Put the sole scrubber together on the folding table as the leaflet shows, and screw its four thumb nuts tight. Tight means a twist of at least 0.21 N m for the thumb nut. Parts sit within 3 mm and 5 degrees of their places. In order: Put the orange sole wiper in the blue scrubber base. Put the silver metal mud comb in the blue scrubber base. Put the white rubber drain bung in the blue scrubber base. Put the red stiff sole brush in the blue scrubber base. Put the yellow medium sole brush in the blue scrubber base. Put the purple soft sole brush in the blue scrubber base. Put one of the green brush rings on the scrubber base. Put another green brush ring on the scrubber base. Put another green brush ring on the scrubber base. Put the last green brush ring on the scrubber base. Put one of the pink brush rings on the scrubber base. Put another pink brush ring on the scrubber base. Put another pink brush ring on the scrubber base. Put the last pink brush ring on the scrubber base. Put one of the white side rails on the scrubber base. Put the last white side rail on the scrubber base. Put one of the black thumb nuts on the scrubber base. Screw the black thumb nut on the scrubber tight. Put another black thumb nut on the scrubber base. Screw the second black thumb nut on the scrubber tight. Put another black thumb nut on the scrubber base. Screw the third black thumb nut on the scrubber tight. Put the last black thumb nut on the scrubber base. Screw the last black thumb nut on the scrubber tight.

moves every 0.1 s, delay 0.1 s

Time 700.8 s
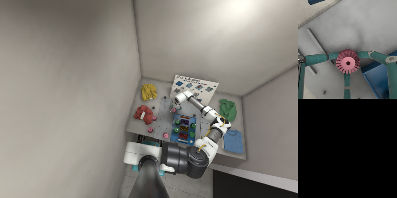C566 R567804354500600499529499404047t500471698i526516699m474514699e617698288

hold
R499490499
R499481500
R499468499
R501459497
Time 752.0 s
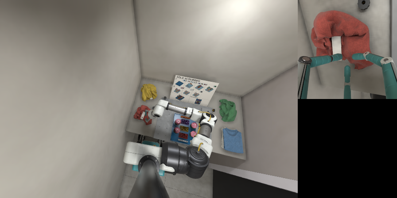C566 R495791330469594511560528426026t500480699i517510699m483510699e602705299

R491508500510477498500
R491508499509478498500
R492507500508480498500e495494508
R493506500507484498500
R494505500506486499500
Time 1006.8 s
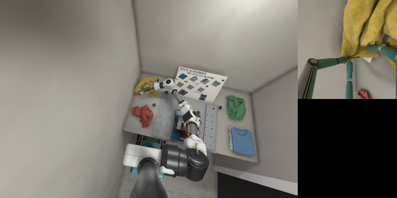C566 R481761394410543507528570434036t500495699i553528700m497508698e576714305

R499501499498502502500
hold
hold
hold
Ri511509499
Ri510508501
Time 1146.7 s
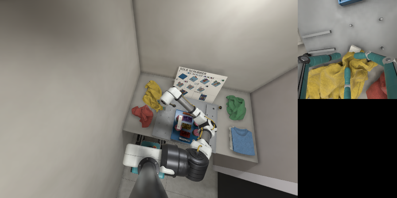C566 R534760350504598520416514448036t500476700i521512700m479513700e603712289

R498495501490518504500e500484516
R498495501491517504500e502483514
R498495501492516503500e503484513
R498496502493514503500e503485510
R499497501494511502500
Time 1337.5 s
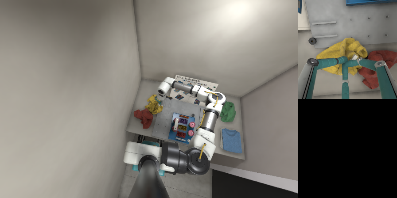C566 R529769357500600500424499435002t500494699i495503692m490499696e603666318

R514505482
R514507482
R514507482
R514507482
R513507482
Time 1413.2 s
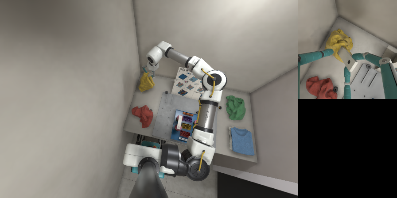C566 R505704401496596527597510477044t500456699i517510701m482510701e575619323

hold
hold
hold
hold
hold
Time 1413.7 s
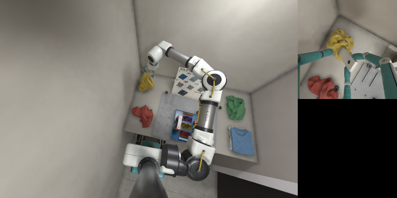C566 R505704401496596526597511476044t500456699i517510701m482510701e576619323

hold
hold
hold
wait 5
R499498499499503500500
R498498499498507501500
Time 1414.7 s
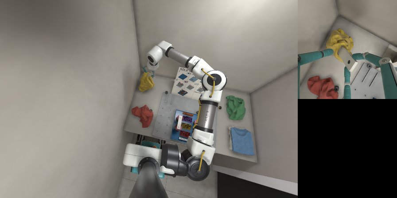C566 R505704401496596526597511476044t500456699i517510701m482510701e576619323

R498497499497511502500
R497497499497514502500
R497496499497517503500
R497495499496520503500
R497495499496521503500
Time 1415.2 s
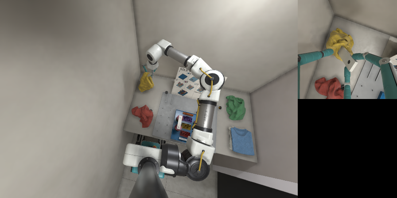C566 R505703401498598522589512457044t500456699i517510701m482510701e573619324

R497495499496522503500
R497495499496522503500e490498502
R497495500496522504500
R497495500496522504500
R497496499496521504500
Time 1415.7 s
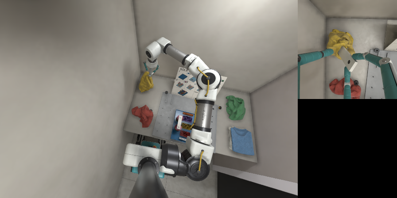C566 R505702401499599517573513433044t500456699i517510701m482510701e570619325

R498496499496521504500
R498496499496521503500
R498495499496522503500
R497496499495522503500
R497496500496522504500
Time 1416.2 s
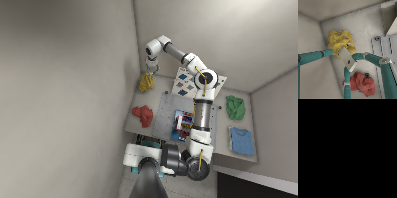C566 R505701400498599512549511414044t500456699i517510701m482510701e567619325

R497496499496522504500
R498496499496522504500
R498496499496521504500
R497496499495521504500
R498496500495521503500
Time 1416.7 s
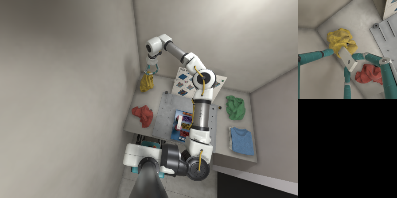C566 R504700399495600507521507402044t500456699i517510701m482510701e566620326

R498496499495522503500
R498497500495522503500
R498497499495521504500
R498498500495521504500
R499498500494521504500
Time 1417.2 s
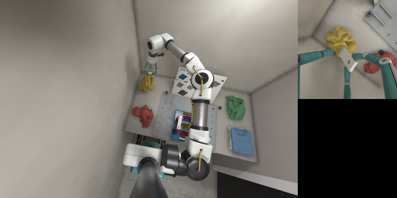C566 R504699399491600501487500401044t500456699i517510701m482510701e565622327

R498499500494521504500
R498499500494521504500e497505502
R498499499494521504500
R498498500494521504500
R498498500494521504500
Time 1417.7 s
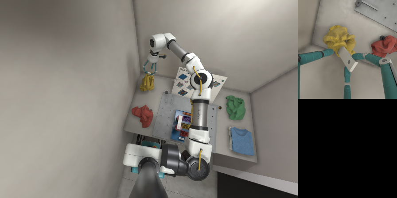C566 R503699398484599496459490409044t500456699i517510701m482510701e564623327

R499499499494521504500
R499500499494522504500
R499499499494522504500
R499499499494521503500
R499499499494521504500
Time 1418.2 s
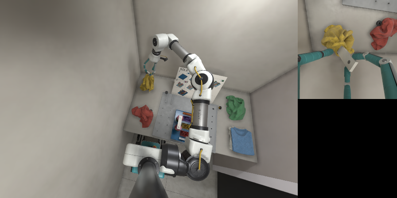C566 R502699398477597493435480427044t500456699i517510701m482510701e566625327

R499499499494521504500
R499499499494521504500
R498499499494521504500
R498500499493521504500
R498500499493520505500
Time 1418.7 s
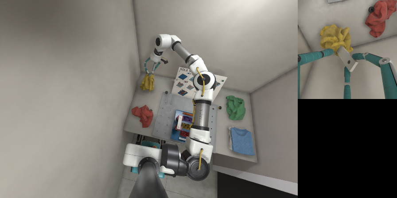C566 R501699398471595493420471448044t500456699i517510701m482510701e569626327

R499500500492518509500
R499500500492515513500
R499500501492511516500
R500501501492508518500
R499501502492506520500
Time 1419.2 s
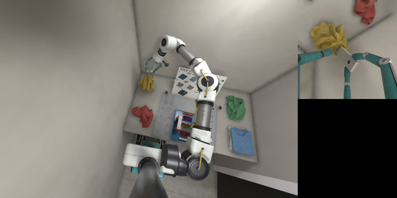C566 R500699398455589490416454471044t500456699i517510701m482510701e575631327

R499502502492506520500
R500501502493506519500
R500501501494505517500
R500501501495504515500
R498501500496504512500
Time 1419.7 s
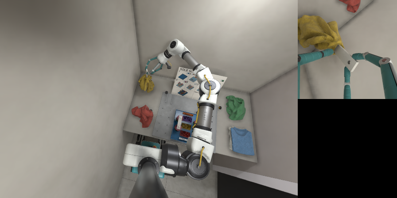C566 R498699399431571486431430483044t500456699i517510701m482510701e583644326

R498501500496503509500
R498500500497502507500
R498499499
hold
hold
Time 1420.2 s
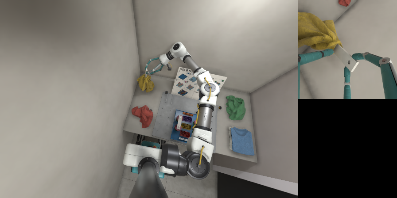C566 R497698399424564486437423488044t500456699i517510701m482510701e584649326

hold
hold
hold
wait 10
R499499499502498498500
R499499498504496496500
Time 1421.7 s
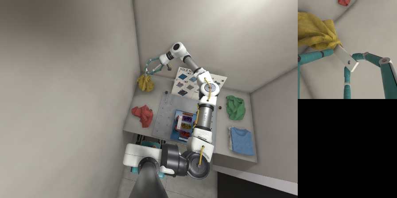C566 R497699399425564486437423488044t500456699i517510701m482510701e584649326

R498498498506493494500
R498498498508490492500
R498497498510488490500
R499497498511486488500
R498498497512486487500
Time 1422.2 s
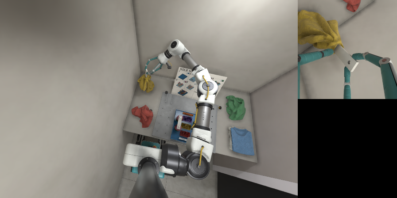C566 R498699399434574484432433471044t500456699i517510701m482510701e579644327

R499497497512485486500
R499498497512485486500
R499498496512485486500
R498498496512485487500
R497498496512485487500
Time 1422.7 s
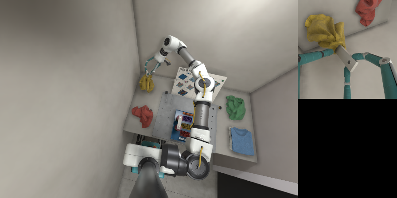C566 R499700398451586485430451449044t500456699i517510701m482510701e574638328

R497498496512485487500
R497498496512485487500e488478498
R498499496512484488500
R498500496511482489500
R498502496510481492500
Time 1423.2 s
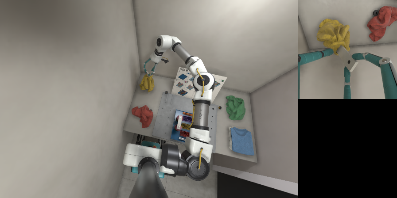C566 R500701398469595491437473428044t500456699i517510701m482510701e569630328

R499503497508479494500
R500504497506478496500
R500503497505478497500
R499504496505478498500
R499505496505478498500
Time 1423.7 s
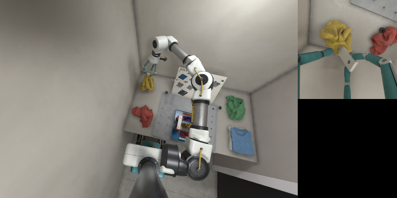C566 R502703398479597494462486409044t500456699i517510701m482510701e567627328

R499505496505477498500
R499505496505477498500
R499505496505477498500
R499506496505478498500
R499505496505478498500
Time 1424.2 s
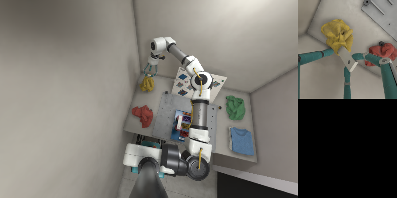C566 R502706397483598494493493401044t500456699i517510701m482510701e566628328

R499505496505478498500
R499505496505477498500
R499505496505477498500
R500505496505477498500
R499505496505478498500
